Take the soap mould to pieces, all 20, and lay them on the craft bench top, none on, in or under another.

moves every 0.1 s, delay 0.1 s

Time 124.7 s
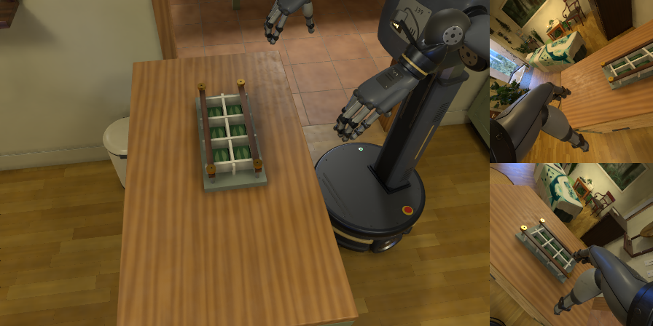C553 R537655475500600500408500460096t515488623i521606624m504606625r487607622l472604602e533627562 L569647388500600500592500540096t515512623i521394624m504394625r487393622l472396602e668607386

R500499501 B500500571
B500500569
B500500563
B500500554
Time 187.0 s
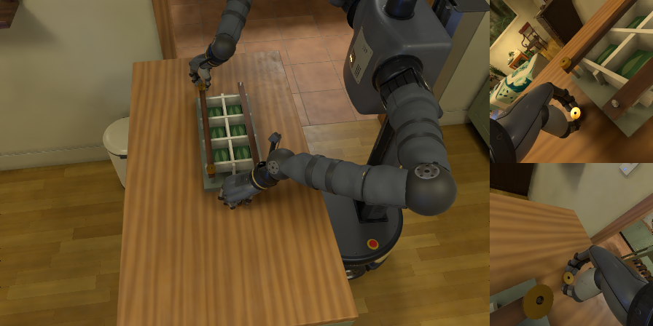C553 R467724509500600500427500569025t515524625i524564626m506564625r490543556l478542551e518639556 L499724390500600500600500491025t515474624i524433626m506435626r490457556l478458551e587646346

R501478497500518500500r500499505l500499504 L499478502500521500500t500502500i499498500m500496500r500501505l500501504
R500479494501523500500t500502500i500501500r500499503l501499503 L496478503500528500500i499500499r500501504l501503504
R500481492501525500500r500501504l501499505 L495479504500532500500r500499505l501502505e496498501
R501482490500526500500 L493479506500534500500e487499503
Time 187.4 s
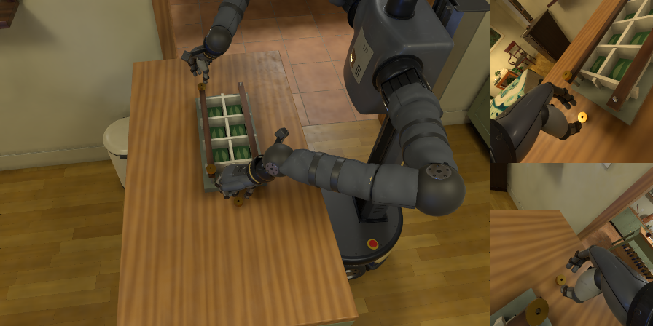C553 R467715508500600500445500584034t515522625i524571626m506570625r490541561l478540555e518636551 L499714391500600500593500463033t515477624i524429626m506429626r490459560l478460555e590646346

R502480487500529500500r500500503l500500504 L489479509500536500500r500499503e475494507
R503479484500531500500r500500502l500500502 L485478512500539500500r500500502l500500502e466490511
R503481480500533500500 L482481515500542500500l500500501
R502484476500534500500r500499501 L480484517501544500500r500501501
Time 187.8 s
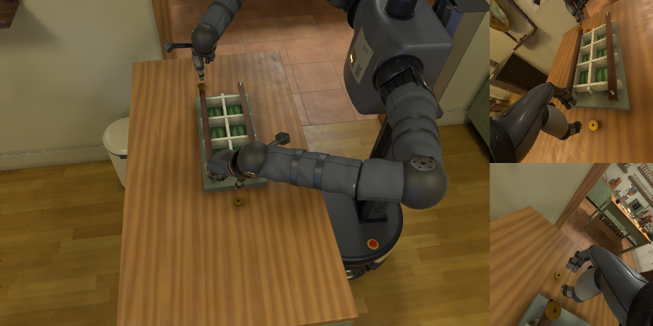C553 R468706502500600500487500599033t515523625i524571626m506571625r490541564l478539559e517636538 L494704394500600499560499420033t515477624i523429625m506429626r490459565l479461559e580643349

R503488474500534500500r500499501 L478488519501544500500r500501501
R504492475500533499500e507509451 L479493518501541500500
R503497481500526499500e512502454 L484498514500532500500
R502499487500518501500e510502464 L490502509500523500500
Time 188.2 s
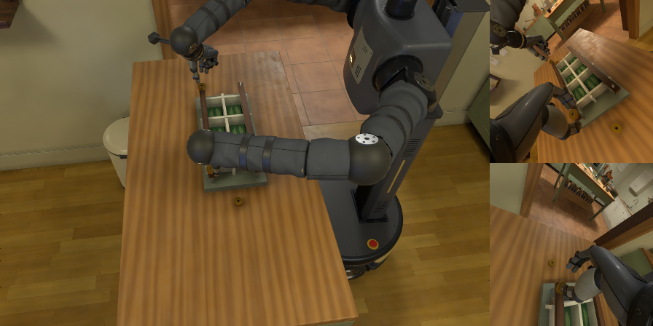C553 R469701491501600500538499592033t515523625i524571626m506571625r490541565l479539560e518641519 L485699402500600500498500400033t515477624i523429625m506429626r490460566l479461560e556641361

R502501490500513501500e509506471 L493502506500517501500e478497520
R500500494499507500500e506505482 L496502503500509501500e488494514
R500500498499502500500 L498500501
L500500500499500500500
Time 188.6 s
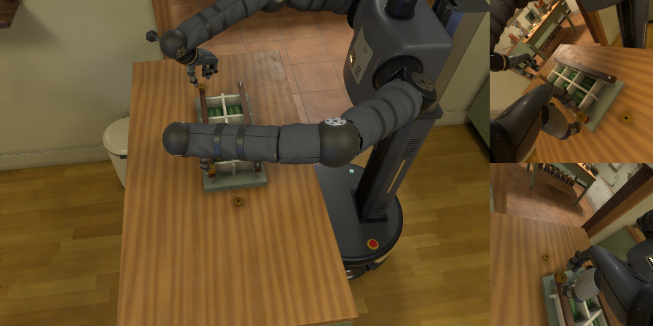C553 R470700486500600500557500582033t515523625i524571626m506571625r490541566l479539560e522643506 L481700405500600501472501404033t515477624i523429625m506429626r490460566l479461560e546641370

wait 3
R500500501
hold
R500500501
hold
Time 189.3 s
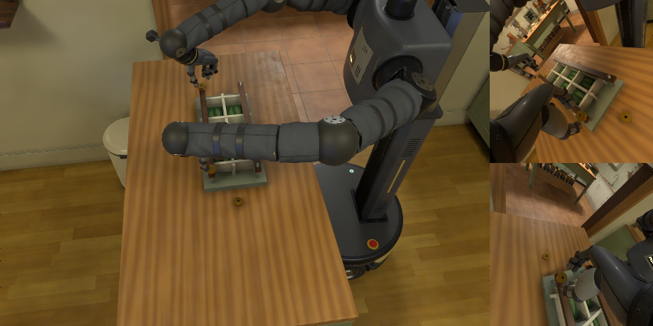C553 R470700486500600500557500582033t515523625i524571626m506571625r490541566l479539560e522643506 L481700405500600500472500404033t515477624i523429625m506429626r490460566l479461560e546640370

hold
R500502501 L501502500
R500511502 L502511499e499500500
R499519502e495511504 L502519498e498501500
R499517502e494511505 L501517499e498500501
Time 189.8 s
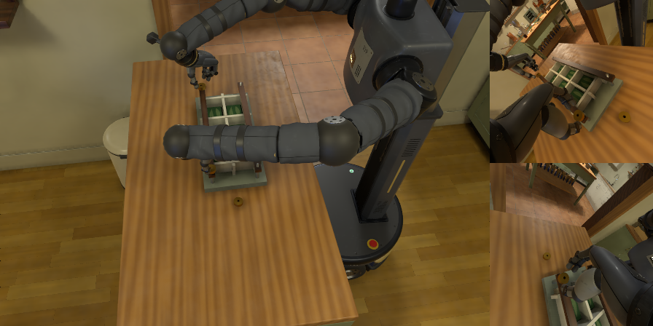C553 R470704487500600500557500582033t515523625i524571626m506571625r490541566l479539560e522643506 L481703404500600500472500404033t515477624i523429625m506429626r490460566l479461560e546640370

R499510501e497507503 L500511500e497500501
R500504501 L501504500
L501501499500500500500
R501499500
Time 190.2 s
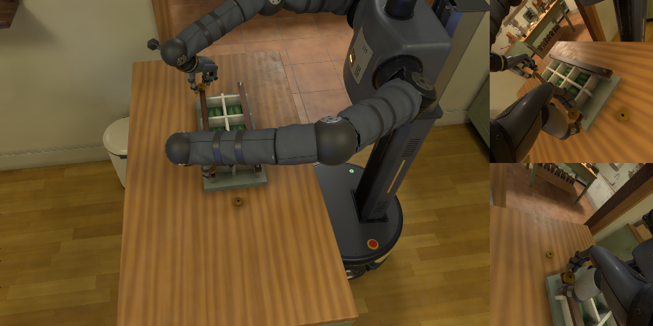C553 R469708487500600500557500582033t515523625i524571626m506571625r490541566l479539560e520647508 L482707404500600500472500404033t515477624i523429625m506429626r490460566l479461560e546641370

hold
Rt500505500i500495500m500496500 Lt500496500i500503500m500505499
R500500500500499500500t500506500i500494500m500495500 L500499501500499500500t500495500i500504500m500506499
R500500500500498500500t500506500i500494500m500495500 L501499501500498500500t500495500
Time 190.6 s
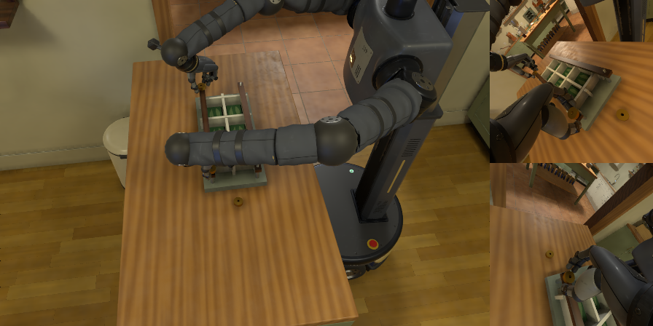C553 R469708487500600500557500582028t515525625i524568626m506569625r490541566l479539560e520646508 L481707404500600500472500404030t515475624i523431625m506431625r490460566l479461560e546641370

R500500500500495500500t500505500i500494500m500495500e498499503 L501500500500495500500t500496500i500504500m500504500
R500499500500492500500t499500500i500494500m500495500e497498507 L500501500500492500500t500496500i500504500m500499500
R499500501500486500500i500493500m500495500 L500501500500486500500t500496500i500504500
R499500501500479500500t500507498i499496499m500498499e498488514 L501500500500479500500t500501500i500504500
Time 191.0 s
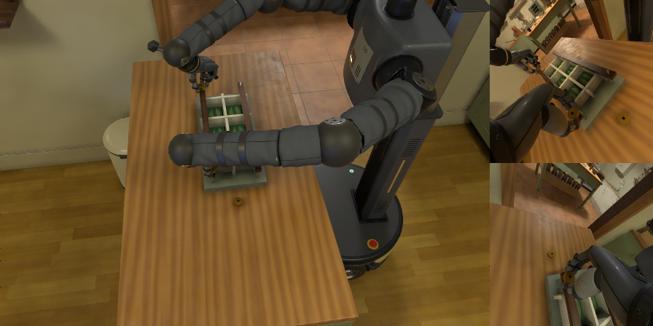C553 R469708487500600500548500588021t515527625i524562626m506563626r490541566l479539560e520646510 L482708404500600500482500402022t515471625i524435625m506433625r490460566l479461560e547640369

R500500501500466500500t501516496i498493497m500494497r500500498l500501498e494487527 L501499500500465500500t500496499i500501500m500502500
R501500500500454500500t500520494i498493496m500493496r500500497l501500497e493488539 L501499500500452500500t501489497i499504499m500506499r500500498l500500498
R500498500500449501500t496521493i499491496m500492496l501501497e496486541 L500499500500447501500t502482494i499507497m500509497r500500497
R498498501500449501500t492522493i498489496m501492496r500500497l501501497 L498500501500447501500t502482494i498510497m499512496l501500497e525461504
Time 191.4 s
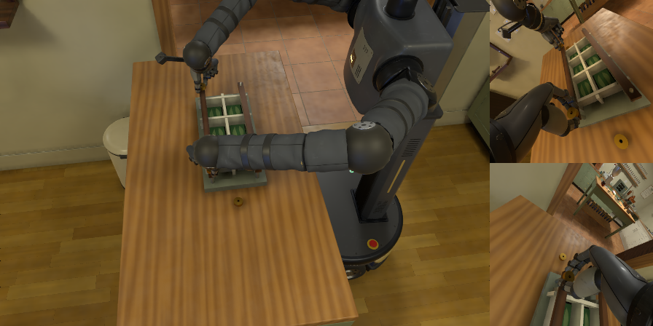C553 R470708487500600500493500600015t528531624i524562625m505561625r490541563l479539557e518640521 L482708404501600500540499408018t515468624i524436625m506433626r490460565l479461558e558635362

R499499500501453500500t493520493m500492497r500500497 L498500501500452500500t502481493i498509497m499511496r500500497
R500498501501458500500t497521492m500490495l500500498 L499499501500457500500t501480493r500500497l501499498
R500499502500465500500m500489495r500500497l500500498 L499500499499463501500r500500497l500500498e493451548
R500499502500477500500t498521492l500500498 L499499498499475501500i499509497r500500497l500500498e495472531
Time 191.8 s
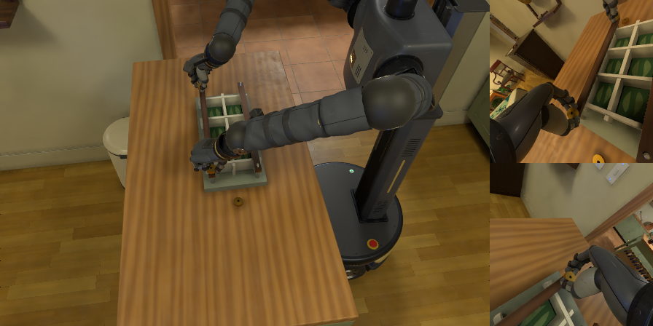C553 R469708487500600500431500572014t523532624i523560625m505562625r490540560l479540554e518633536 L482707405501600500590499456016t517467624i523437625m505434625r490460561l479460556e564616370

R500499502500486500500 L499500498500484500500e499492510
R500499501501490500500i499489496m500491496r500501498l500501498 L499500497500488500500t499479492r500499497l500499498e500499502
R501499501501490500500 L500500498500488500500e500500500
R500499502500489500500 L500500498499488500500e499500500
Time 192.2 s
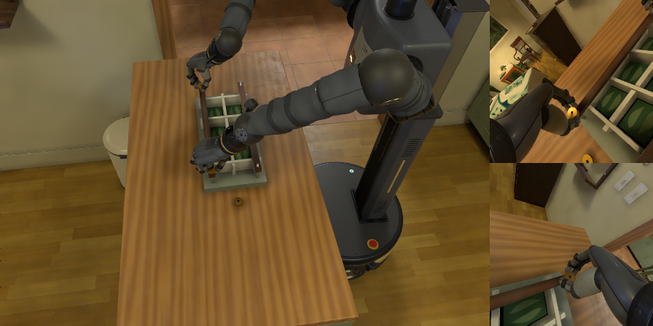C553 R469708487500600500416499554013t525532624i524560625m506561624r490541558l479541552e519631543 L482707405500600501598500480016t517467624i524437625m505434625r491460558l479460553e564608378

R500499502500490500500r500501499l500501499 L499500497499488500500r499499499l500499498e499500501
R500499502500490500500 L499500497499488500500e498501501
R500499502500490499500 L500500497499487500500e498502499
R500499502500486499500t497521492r499501499 L500501497499483499500t498480492r500499499e498506495
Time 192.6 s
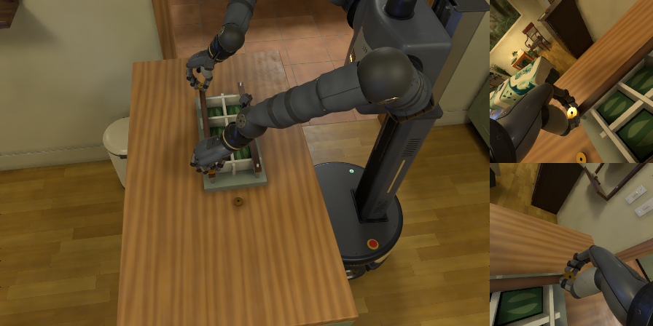C553 R469708487500600500408500538013t525532624i524560625m506561624r490542556l478542551e520631547 L482707405500600500600500498016t517467624i524437625m505434625r490459557l478459551e563608379

R500499502500471500500 L500501497499469499500e493515490
R500499502500458500500 L500500497499455500500e484522491
R500499502500454500500 L499500497499450500500e476524497
R500499502500455500500 L500500496499451500500e471526502
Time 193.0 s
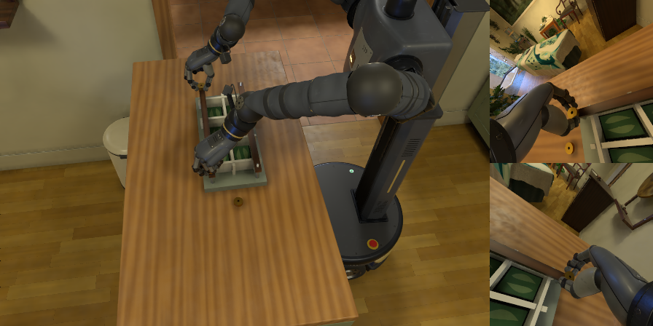C553 R469708487500600500401500490013t526533623i525561625m506561624r490543556l478542551e522632559 L482707405500600501588500547017t516467624i524437625m505434625r490458556l478459551e560614376

R500499502500459500500 L501500496499455500500e472527504
R500500502500463500500 L501500496500460499500e475524507
R500500502499466500500 L502500496500463499500e477521509
R499499502499476500500 L503500497499473499500e484516506
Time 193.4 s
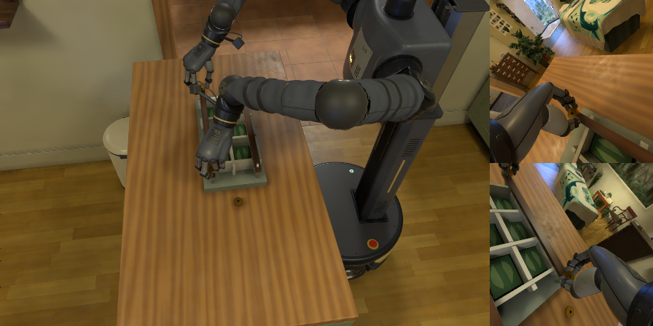C553 R469708487499600501425500434012t527534623i525561625m506561624r490543556l478542551e524637571 L481707405499600501542499591017t516468624i524438625m505435625r490458556l478459551e548624378

R499499502500490499500t496519494i497487496 L504500497499488498500
L504500497t498478492i498508498m501509496r500499499
L504500497500499499500
R500500502500501500500
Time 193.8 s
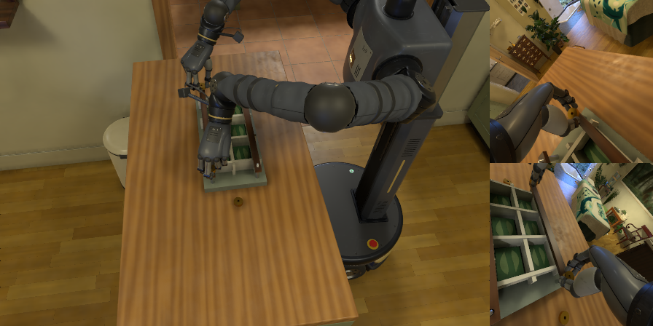C553 R469707487500600500437500423012t528534624i524561626m506561624r490543556l478542551e524641573 L481707405499600500526500597017t516468624i524438625m506435625r490457556l478459551e544628380

hold
Rt495518493 Lt497479493m499509497
R499500502500502499500t497509497i499494498m500496498 L503500497500501499500t498490497i499504499m500504499
R499500502500505499500t500499500i500501500m500501500 L503500497500503499500t501500500i500499500m501500500
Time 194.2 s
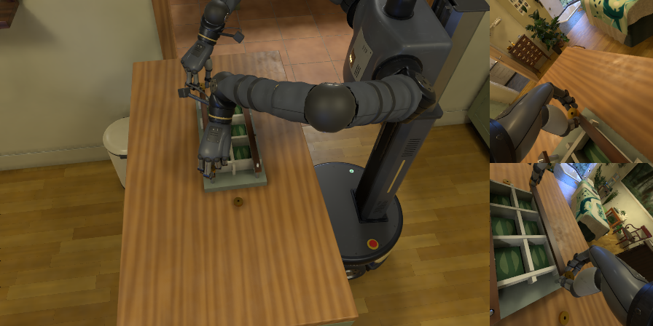C553 R469707487499600500437499423012t528534624i524561626m506561624r490543556l478542551e524641573 L481707405499600501526500597017t516469624i524438625m506435625r490457556l478459551e544628380

R500500501501513499500t500499500i500502500m500502500 L503500498499511499500t500501500i500498500m500498500
R500500501501524499500t500498500i500502500m500503500 L503500499499523499500t499502500i500497500m500497500
R500501500500533500500t500497500i500503500m500503500e498492489 L503500499500533499500t499503500i500496500m500496500
R500500499500539500500t496492500i499508499m500508500r500499502l500499502e492507488 L502500498500540499500t499506500i500494500m500495500r500502502l500501501
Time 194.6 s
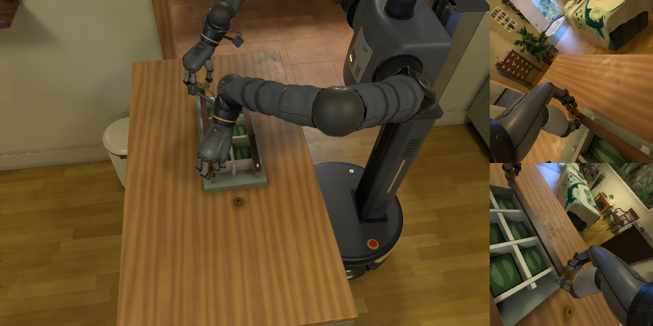C553 R469707487500600500419500442018t528531624i525565626m506564625r490543556l478542551e524637571 L481707405500600500549500587023t516472624i524435625m507432625r490457556l478459551e547627377

R500500499500544500500t491492500m500506500r500499504l500499503 L501500499500545499500t499505500m500497500r500501503l500501503
R499501501501548500500t490494501i499504500r501497505l501498506 L499500501501550500500r500502507l501502507e534516465
R500501501501548500500t492498500r500499506l500499504 L500501500501550500500
R501500499501543500500m501501501r500500504l500500503 L501500498500544501500m499500500r500501503l500500503e526503483
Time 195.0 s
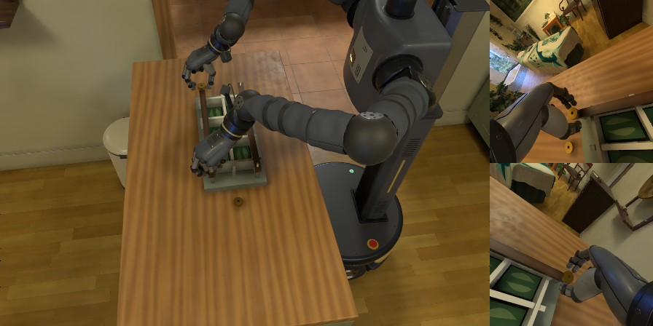C553 R469707487500600500400500506033t519523624i524572625m506570625r490540561l478540555e521637562 L482707405501600500594499534032t515477624i524430625m507429625r490459561l479461556e560631363

R500500500501537500500t498500500r500501503l500500502 L500500499500538500500r500500502l500500502e517490495
R500501501500533499500t499500500r500500502 L500499500501534500500r500500502l500500502e512491498
R500501501500531499500t499500500r500500502 L499498500501532500500
R500500500501530500500l501500501 L499498499501531501500r500500502
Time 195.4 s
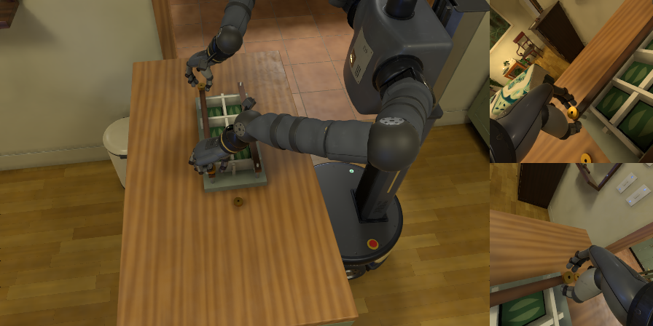C553 R469707487500600499415500553033t516523624i523571626m507571626r490541564l478540558e518637547 L482708405501600500598499483033t515477624i524430625m506429625r490460564l479461558e568630359

R501500498501529500500r500500501 L500500498501531501500
R501500499500531499500e498505472 L500501498500532500500
R500500501500533500500l500499501 L500501500500535500500
R500501501500535500500 L500500501500538500500
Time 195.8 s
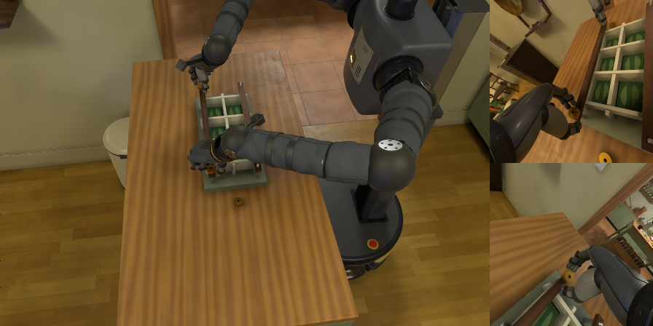C553 R469707487500600500455500589033t515523624i523571626m507571626r490541566l479540559e516639535 L482707404501600500575500434033t515477624i524430625m506429625r490460566l479461559e568639355

R500501500500539500500e497522474 L500500500500542500500
R499500500500544500500 L499501500500547500500e467503519
R499501501500542499500e502517470 L499501500500544500500e466492525
R500501501500534499500e505505472 L500499501500536501500e471490525
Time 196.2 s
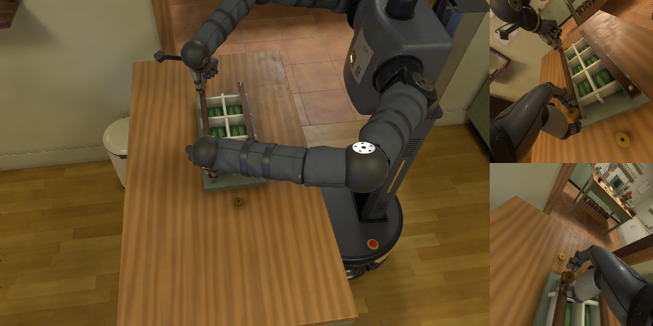C553 R469707487500600500516500599033t515523624i523571626m507571626r490541566l479539559e515647524 L481708404500600500519500402033t515477624i524430625m506429625r490460566l479461559e559645358

R501500501501528500500e507499473 L501499501500531500500e475491525
R501499500501526501500e509499472 L501499500500528500500e476491525
R499499499500517501500 L500500500500518500500
R499499499499506500500
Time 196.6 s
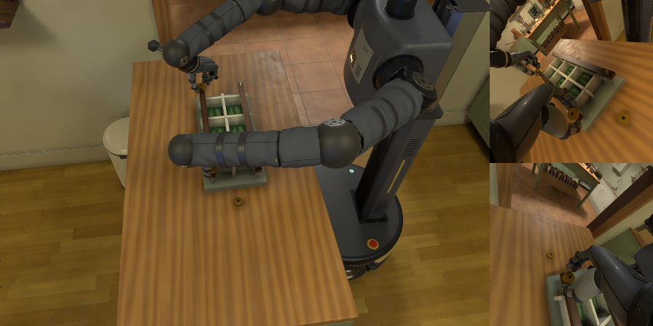C553 R469707487499600501555500583033t515523624i523571626m507571626r490541566l479539559e519648511 L482707404500600501474501403033t515477624i524430625m506429625r490460566l479461559e547641369

L500500500499501500500
hold
Rt500502500i500496500m500497500 Lt500497500i499502500m500503500
R500500501500499500500t500504500i500494500m500494500 L500501500500499500500t500495500i499505500m500505500
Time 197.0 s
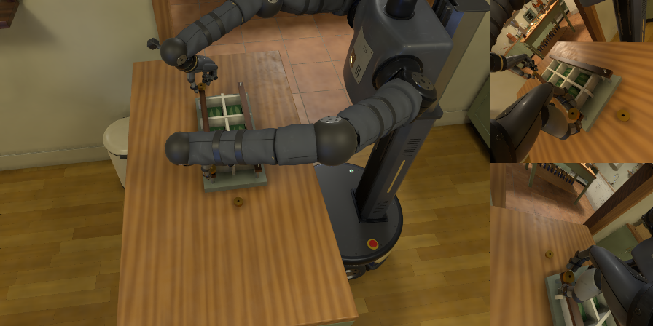C553 R469707487500600500557500582033t515523624i523571626m507571626r490541566l479539559e519649510 L482707404500600500472500404033t515477624i524430625m506429625r490460566l479461559e545641371

R499500501500498500500i500494500 L499501500500498500500m500505500
R500500500500495500500t500504501i500494500m500494500 L500500500500495500500t500496500i500505500m500505500
R501500500500493500500t500503501i500494500m500494500 L501499500500493500500t500496500i500505500m500505500
R501500500500488500500t500504500i500494500m500497500e499492509 L501499500500488500500t500496500i500505500m500505500
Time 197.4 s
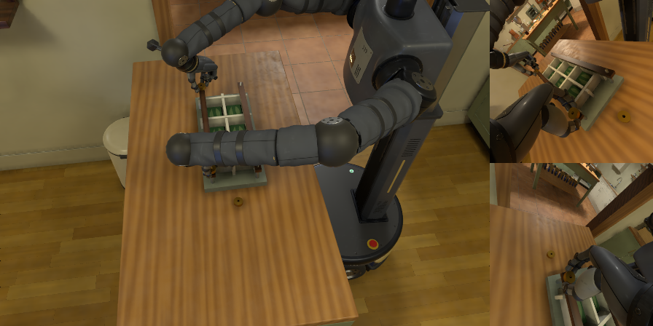C553 R469708487500600500553500585022t515527625i524563626m507564626r490541566l479539559e519648510 L481707404500600500477500403022t515472624i523435625m506435626r490460566l479461559e546641370

R501500500500481500500t500501499m500500499e497491515 L501500500500481500500t500499499i500501499m500502499
R501501501500468500500t500507498i500497499m499497498e494490526 L500500500500467500500t501493498i500502499m500503498r500500499l500500499
R500500500500455500500t500513497i499496498m499494498r500500497l500501498e493492537 L500500500500454500500t502488496i499504498m500505497r500500497l501500497e533482482
R501499500500449500500t497517495i499495497m500494498l501500497e495489540 L501499500500447500500t502487497i499506499m500506498
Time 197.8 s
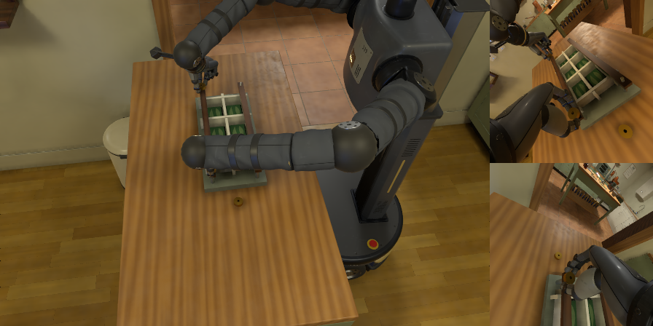C553 R469708487500600500516500599020t519526625i524560626m506563625r490541566l479539559e517644518 L481708404501600500517500401019t515471624i524436625m506436625r490460565l478461559e553638365

R502499500500448500500t496516496i499494498m500493498r500500497l501501497 L501499501500446500500i499506498m500506498r500500497
R503499500500454499500t492513496r500500497l501501498e501486535 L501499501500453501500r500500497l500500498
R503499501500462499500t493510497m500492497r500500497l501500498 L501499501500460501500l500500498
R503499502500466500500r500500497l500500498 L500499500499464500500r500500497l500499498
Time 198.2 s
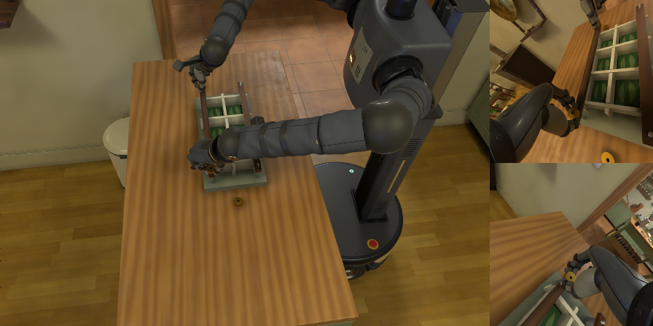C553 R468708487500600500447500585014t523532624i524559625m506562626r490541562l479540556e516639534 L482708404501600500580500440018t515470624i524436625m506436625r490460561l479461556e565624364

R503499503500473500500 L501499499499472500500t502490497r500500497l501499498e493464539
R503499503500482500500r500501497l500500498 L501498500499481500500t501493498i499504499m500504498l500499498e498485518
R503499502501487500500 L501499500500487500500r500499498l500499498e500496505
R503499503501489500500t492511497r500501498l500501498 L501499500500488500500i499505499e500499501
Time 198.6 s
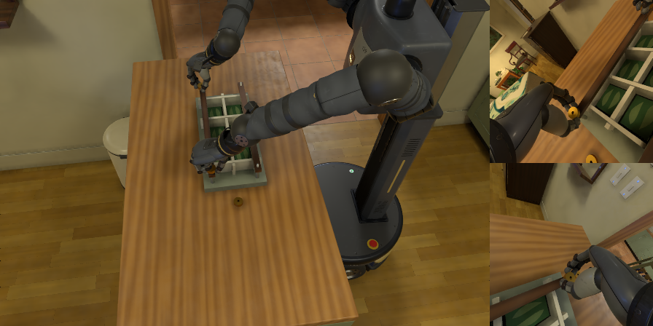C553 R469708487499600500420500560014t523531624i524558625m507562625r490541558l479540553e517636543 L482708404501600500596499473019t516470624i524436625m506436625r491460558l479460553e563609378

R503499504500490499500 L501499501500488500500t500492498r499499499l500499498e500500500
R502499504500489499500t493511497r499501498 L500499501500488500500t500490497i498506498m500505498r499499499e499500501
R503499504500489500500 L500499501500488500500t501493498i499505499m500504499e498499501
R503499504500489500500r500501499l500501499 L501499500499488501500t501492498r500499499e498500501
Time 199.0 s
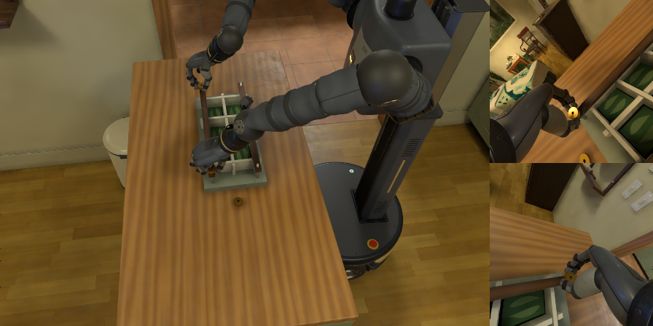C553 R469707486500600500411500545015t522531624i524559625m507562626r490542557l478541552e518635548 L481708405501600501600499491019t515470624i524436625m506437625r490458557l478458551e563609378

R502499504501489500500 L501499500499488501500i499504499r500498499e499502499
R501499504501481499500 L501499501500479500500e497508494
R501500504500467499500 L500499500500464500500e490516491
R501500505500457500500 L500499500500454500500e481521494
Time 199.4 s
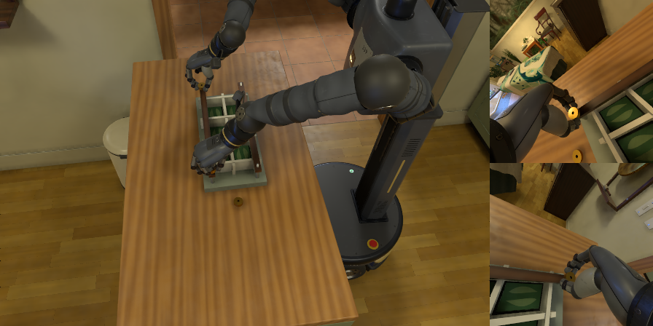C553 R469707486500600500402500519015t522531624i524559625m507563626r490542556l478542551e519635554 L481708405501600500598499520019t516471624i524436625m506437625r490457556l478458551e562610377

R500500504500453500500 L500499500500451500500t500489497i499505499e475524500
R499500504500454499500 L500499500499451500500t501488497i499506499m500504499e471526504
R499500505500458500500 L500499500499455500500t501487496e471527507
R498500505500463500500t494510497m499490496r499501500 L500500500500460499500e474522510
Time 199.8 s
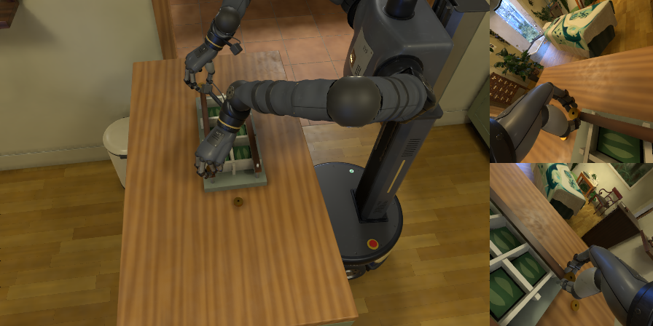C553 R470707486500600501413501451015t521531624i524559625m507563626r490542556l478542551e522639569 L481707405500600500560500580019t516471624i524437625m506438625r490457556l478458551e552621376

R498499505499469500500 L501500500500467499500e480519509
R497499505499483500500 L501500500500482499500
L501500500500494499500
R497500504500500500500
